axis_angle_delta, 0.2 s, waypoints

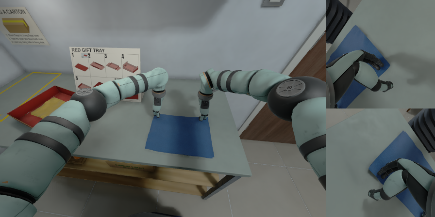R 633 -119 816, 49 0 -87, -87 0 -49, 43, tips 13 12 104, 18 67 106, 3 68 105. L 631 114 814, 49 0 -87, 87 0 49, 43, tips 13 -11 104, 18 -67 105, 3 -67 105. Base. Head 8 36. Camera 181 12 1312, 67 11 -73, 14 -99 -3

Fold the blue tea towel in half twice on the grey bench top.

right position: -0.6 -0.3 1.9; rotation: 0.37 -0.93 -0.07 0.3; gripper: 4.8; thumb: 0.0 -0.3 0.0; index: 0.0 0.3 0.0; middle: 0.0 0.3 0.0
left position: -1.5 0.5 1.7; rotation: -0.34 -0.94 0.01 0.3; gripper: 4.8; thumb: 0.0 0.3 0.0; index: 0.0 -0.3 0.0; middle: 0.0 -0.3 0.0
base: 0.0 0.0 0.0
head: -0.4 0.0
